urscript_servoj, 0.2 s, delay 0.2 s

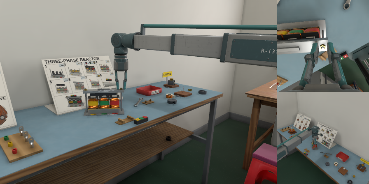R joints -10 92 173 173 0 -92 -133, 843 139 140, 0 0 -100, -61 -79 0, 20. Torso joints 655. Base. Camera 43 772 384, 70 -66 -26, -68 -73 1
servoj([-0.1744, 1.5993, 0.173, 0.173, -0.0043, -1.5983, -2.3153])
rq_move(201)
set_torso([0.655])
set_base([0.000, 0.000, 0.0000])

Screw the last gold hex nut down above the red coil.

servoj([-0.1744, 1.5989, 0.173, 0.173, -0.0043, -1.5979, -2.3136])
rq_move(255)
